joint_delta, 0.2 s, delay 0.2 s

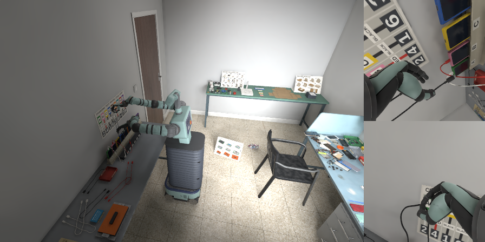R joints 111 4 -35 47 58 -66 90, 615 230 1296, 24 71 -66, 94 0 34, 0, tips 15 32 91, 16 43 92, 6 37 54. L joints 101 37 -93 84 89 -142 92, 610 213 1052, 0 95 -31, -100 0 0, 28, tips 13 -19 104, 18 -60 105, 4 -60 105. Torso joints 235. Base. Camera -317 1488 2147, 18 -81 -55, -98 -21 -1

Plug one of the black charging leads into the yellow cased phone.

R500500500498500501499500t500505497i500496498m500500501 L482481488461512492527501t500500500i500500500m500500500 B500500500
